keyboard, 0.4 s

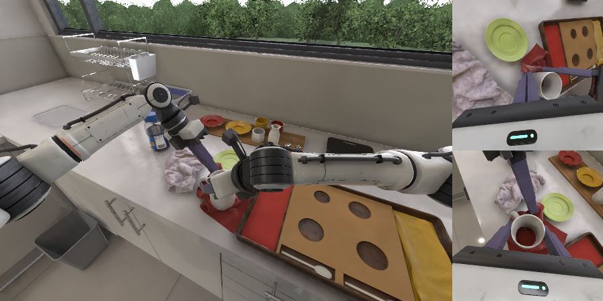R -16 397 340, -33 77 55, 87 2 49, 79. L -40 391 395, 51 86 -8, 71 -47 -53, 2. Base. Head -3 39. Camera 468, 0 63 78, 100 0 0

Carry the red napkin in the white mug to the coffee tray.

R> x10 L> d1 r10 s2 x2
